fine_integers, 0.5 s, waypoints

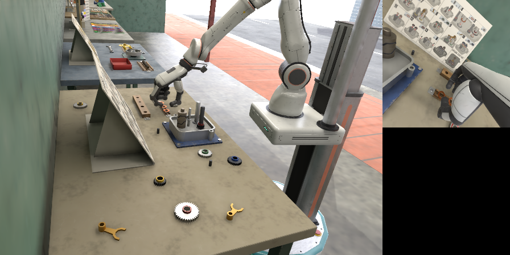R 600 -70 27, 3 0 -100, 98 20 3, 15, tips 24 41 155, 25 92 156, 9 62 105, -14 57 94, -30 55 85. Base. Camera 725 1117 534, -19 -87 -45, -98 16 9
59994,-7005,2689,19801,24139,285,1470,2414,4097,15481,2465,9235,15628,886,6160,10549,-1418,5737,9366,-3045,5543,8460,0,0,0

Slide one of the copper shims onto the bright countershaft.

59919,-6725,351,19860,24208,249,1479,2405,4067,15475,2444,9284,15640,882,6166,10586,-1429,5777,9394,-2996,5557,8426,0,0,0
